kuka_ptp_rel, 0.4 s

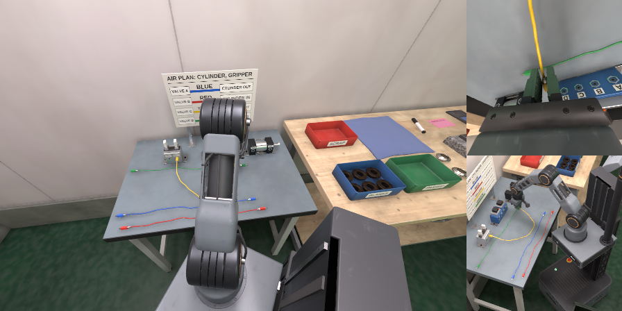R joints 71 36 103 0 38 -1, 217 -447 74, 2 -6 -100, 94 34 0, 13. Torso joints 512. Base. Head -65 46. Camera -26 93 722, 29 -63 -72, -91 -42 0

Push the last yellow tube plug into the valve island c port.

PTP_REL {A1 -3.10, A2 3.39, A3 -3.65, A4 0.48, A5 -0.08, A6 -8.75}
GRIP(0.2)
